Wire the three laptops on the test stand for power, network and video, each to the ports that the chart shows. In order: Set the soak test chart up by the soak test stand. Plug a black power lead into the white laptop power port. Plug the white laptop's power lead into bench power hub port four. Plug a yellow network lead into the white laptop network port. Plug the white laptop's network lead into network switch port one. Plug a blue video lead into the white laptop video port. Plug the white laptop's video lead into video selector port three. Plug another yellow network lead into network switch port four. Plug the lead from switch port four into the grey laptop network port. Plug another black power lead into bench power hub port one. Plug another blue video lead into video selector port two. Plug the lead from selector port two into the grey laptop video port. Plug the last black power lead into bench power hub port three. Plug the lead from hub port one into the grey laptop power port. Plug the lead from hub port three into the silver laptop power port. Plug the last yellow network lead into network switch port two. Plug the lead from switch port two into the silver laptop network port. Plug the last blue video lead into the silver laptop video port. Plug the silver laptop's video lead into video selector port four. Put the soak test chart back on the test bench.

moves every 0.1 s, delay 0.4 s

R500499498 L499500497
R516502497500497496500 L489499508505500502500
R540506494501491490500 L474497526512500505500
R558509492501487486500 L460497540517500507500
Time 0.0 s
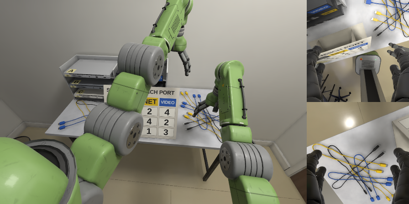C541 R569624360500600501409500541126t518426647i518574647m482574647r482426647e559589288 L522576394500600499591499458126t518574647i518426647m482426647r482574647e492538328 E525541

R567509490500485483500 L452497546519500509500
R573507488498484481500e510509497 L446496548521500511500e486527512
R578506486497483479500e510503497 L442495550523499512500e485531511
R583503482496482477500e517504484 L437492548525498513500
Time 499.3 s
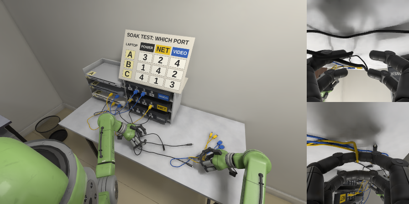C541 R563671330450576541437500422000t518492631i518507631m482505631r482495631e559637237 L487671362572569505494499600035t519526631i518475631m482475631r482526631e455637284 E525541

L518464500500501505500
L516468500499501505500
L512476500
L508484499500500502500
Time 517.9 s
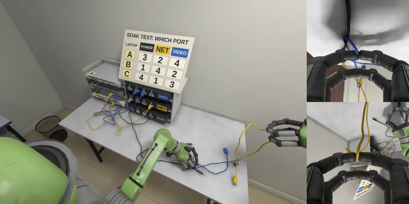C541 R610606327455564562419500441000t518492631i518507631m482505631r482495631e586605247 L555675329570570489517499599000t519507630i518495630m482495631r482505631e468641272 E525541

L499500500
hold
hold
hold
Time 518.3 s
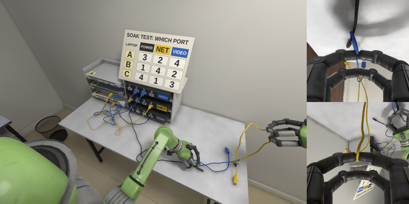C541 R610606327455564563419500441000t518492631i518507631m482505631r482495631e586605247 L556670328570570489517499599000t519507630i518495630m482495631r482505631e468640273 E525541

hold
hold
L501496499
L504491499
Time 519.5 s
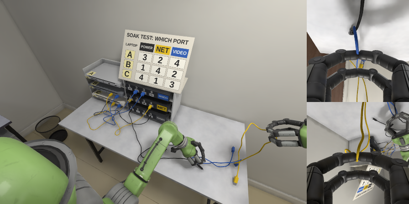C541 R610606327455564562419500441000t518492631i518507631m482505631r482495631e586605247 L561661328570570489517499599000t519507630i518495630m482495631r482505631e471638275 E525541

L505473502
L504473504
L503474504
L502474504
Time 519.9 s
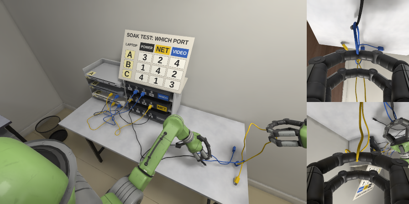C541 R610606327455564562419500441000t518492631i518507631m482505631r482495631e586605247 L565653329570571489517499599000t519507630i518495630m482495631r482505631e475634279 E525541

L502475504
L502477503
L501482502
L500488501
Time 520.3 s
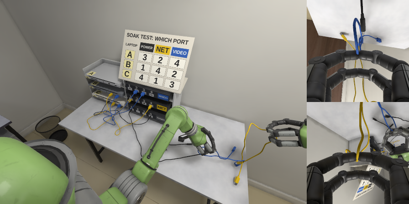C541 R610606327455564562419500441000t518492631i518507631m482505631r482495631e586605247 L567640331570570489517499599000t519507630i518495630m482495631r482505631e478630283 E525541

hold
L499498500
hold
hold
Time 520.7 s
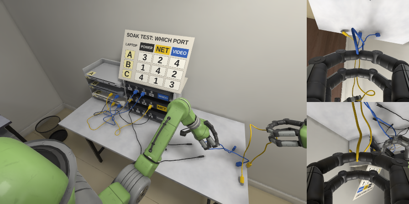C541 R610606327455564562419500441000t518492631i518507631m482505631r482495631e586605247 L568632332570570489517499599000t519507630i518495630m482495631r482505631e481626286 E525541

hold
hold
hold
hold
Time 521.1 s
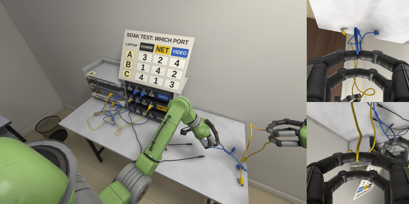C541 R610606327455564562419500441000t518492631i518507631m482505631r482495631e586605247 L569631332570570489517499599000t519507630i518495630m482495631r482505631e481625287 E525541

hold
hold
hold
hold
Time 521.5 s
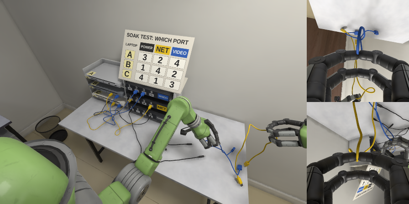C541 R610606327455564562419500441000t518492631i518507631m482505631r482495631e586605247 L569631332570570489517499599000t519507630i518495630m482495631r482505631e481625287 E525541

hold
hold
hold
hold
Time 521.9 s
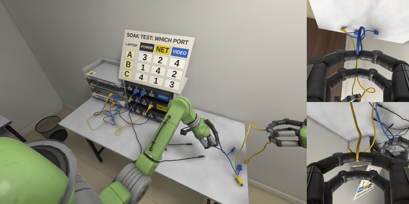C541 R610606327455564562419500441000t518492631i518507631m482505631r482495631e586605247 L569631332570570489517499599000t519507630i518495630m482495631r482505631e481625287 E525541

hold
hold
hold
hold
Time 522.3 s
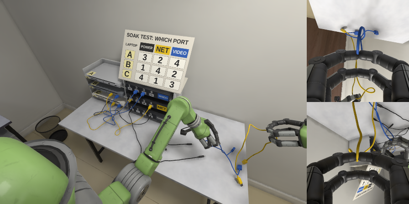C541 R610606327455564562419500441000t518492631i518507631m482505631r482495631e586605247 L569631332570570489517499599000t519507630i518495630m482495631r482505631e481625287 E525541

hold
hold
hold
hold
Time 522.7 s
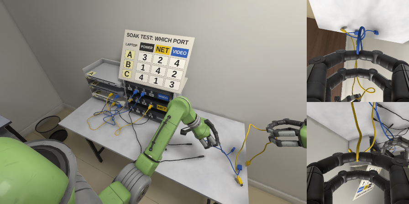C541 R610606327455564562419500441000t518492631i518507631m482505631r482495631e586605247 L569631332570570489517499599000t519507630i518495630m482495631r482505631e481625287 E525541

hold
hold
hold
hold
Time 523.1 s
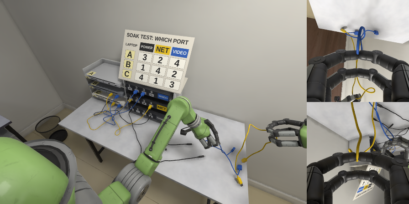C541 R610606327455564562419500441000t518492631i518507631m482505631r482495631e586605247 L569631332570570489517499599000t519507630i518495630m482495631r482505631e481625287 E525541

hold
hold
hold
hold
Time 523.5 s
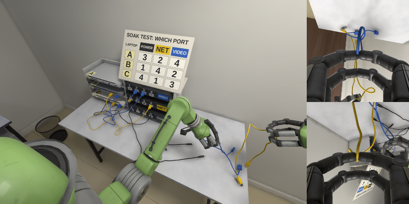C541 R610606327455564562419500441000t518492631i518507631m482505631r482495631e586605247 L569631332570570489517499599000t519507630i518495630m482495631r482505631e481625287 E525541

hold
hold
hold
hold
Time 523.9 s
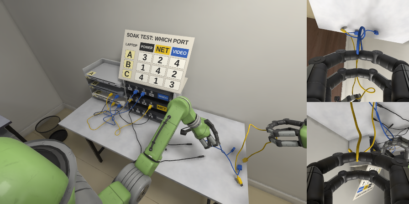C541 R610606327455564562419500441000t518492631i518507631m482505631r482495631e586605247 L569631332570570489517499599000t519507630i518495630m482495631r482505631e481625287 E525541

hold
hold
hold
hold
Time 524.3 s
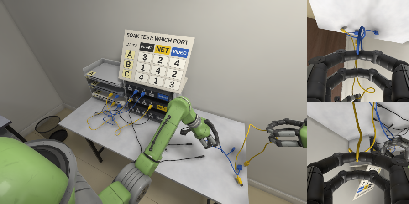C541 R610606327455564562419500441000t518492631i518507631m482505631r482495631e586605247 L569631332570570489517499599000t519507630i518495630m482495631r482505631e481625287 E525541

hold
hold
hold
hold
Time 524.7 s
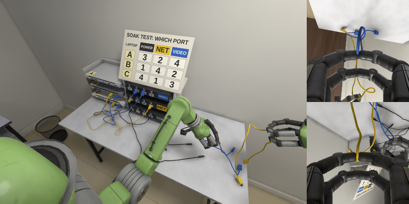C541 R610606327455564562419500441000t518492631i518507631m482505631r482495631e586605247 L569631332570570489517499599000t519507630i518495630m482495631r482505631e481625287 E525541

hold
hold
hold
hold
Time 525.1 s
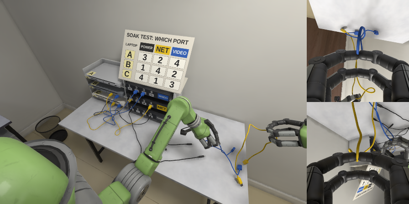C541 R610606327455564562419500441000t518492631i518507631m482505631r482495631e586605247 L569631332570570489517499599000t519507630i518495630m482495631r482505631e481625287 E525541

hold
hold
hold
hold
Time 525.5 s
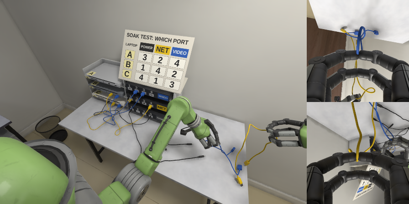C541 R610606327455564562419500441000t518492631i518507631m482505631r482495631e586605247 L569631332570570489517499599000t519507630i518495630m482495631r482505631e481625287 E525541

hold
hold
hold
hold
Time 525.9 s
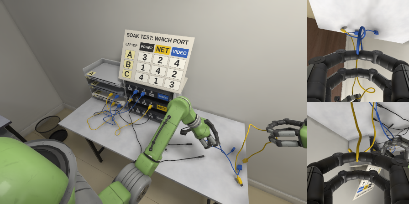C541 R610606327455564562419500441000t518492631i518507631m482505631r482495631e586605247 L569631332570570489517499599000t519507630i518495630m482495631r482505631e481625287 E525541

hold
hold
hold
hold
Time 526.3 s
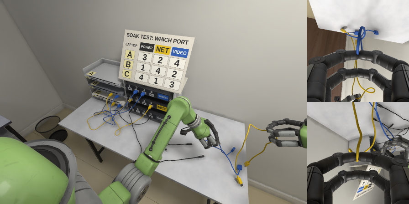C541 R610606327455564562419500441000t518492631i518507631m482505631r482495631e586605247 L569631332570570489517499599000t519507630i518495630m482495631r482505631e481625287 E525541

hold
hold
hold
hold
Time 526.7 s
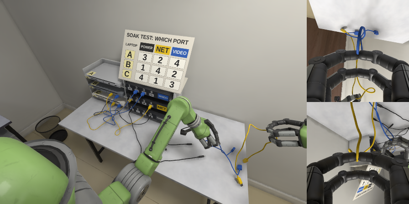C541 R610606327455564562419500441000t518492631i518507631m482505631r482495631e586605247 L569631332570570489517499599000t519507630i518495630m482495631r482505631e481625287 E525541

hold
hold
hold
hold
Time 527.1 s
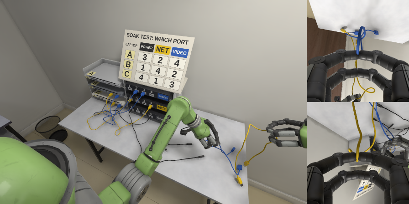C541 R610606327455564562419500441000t518492631i518507631m482505631r482495631e586605247 L569631332570570489517499599000t519507630i518495630m482495631r482505631e481625287 E525541

hold
hold
R499499504
R500498510
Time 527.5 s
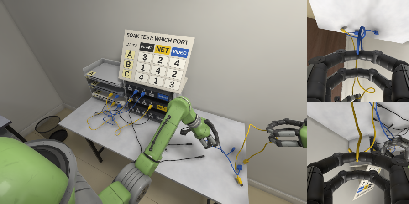C541 R610606327455564562419500441000t518492631i518507631m482505631r482495631e586605247 L569631332570570489517499599000t519507630i518495630m482495631r482505631e481625287 E525541

R502495517
R505493523
R505492527
R505489528
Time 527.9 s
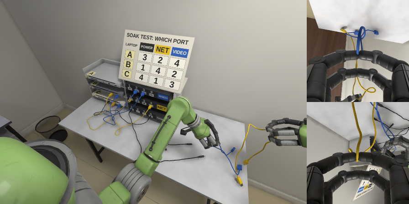C541 R611606328455564562419500441000t518492631i518507631m482505631r482495631e586605247 L569631332570570489517499599000t519507630i518495630m482495631r482505631e481625287 E525541

R504484524501501499500
R502480519
R500474515
R499469512
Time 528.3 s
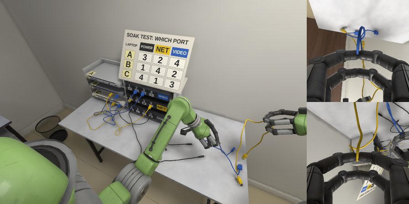C541 R613604337454564562419500441000t518492631i518507631m482505631r482495631e590602254 L569631332570570489517499599000t519507630i518495630m482495631r482505631e481625287 E525541

R498467509
R498467506
R498466502
R498465499e505479506
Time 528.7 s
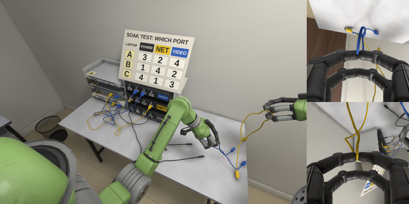C541 R614596346455564562419500441000t518492631i518507631m482505631r482495631e594594261 L568631332570570489517499599000t519507630i518495630m482495631r482505631e481625287 E525541

R497465496
R496465495
R496467495
R497470496
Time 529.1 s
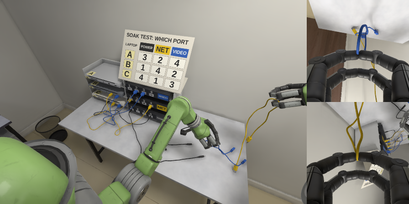C541 R614581349455564563419501441000t518492631i518507631m482505631r482495631e596584264 L569631332570570489517499599000t519507630i518495630m482495631r482505631e481625287 E525541

R498478497
R498485498
R498493499
R498497499
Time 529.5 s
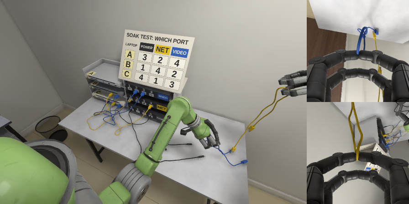C541 R613567348455564563419501442000t518492631i518507631m482505631r482495631e597574265 L569631332570570489517499599000t519507630i518495630m482495631r482505631e481625287 E525541

hold
hold
hold
hold
